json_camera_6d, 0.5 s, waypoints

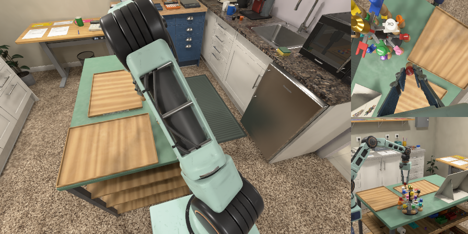R -166 -136 763, 0 64 76, -53 65 -55, 25. Base. Head -15 50. Camera 703, 0 -64 -77
{"arm": {"position": [-0.166, -0.136, 0.763], "rotation": [0.851, 0.400, -0.342, -0.526, 0.652, -0.547], "gripper": 0.025}, "base": [0.000, 0.000, 0.000], "head": [-0.261, 0.872]}

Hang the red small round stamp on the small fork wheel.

{"arm": {"position": [-0.113, -0.201, 0.790], "rotation": [0.641, 0.588, -0.493, -0.767, 0.490, -0.414], "gripper": 0.021}, "base": [0.000, 0.000, 0.000], "head": [-0.260, 0.871]}
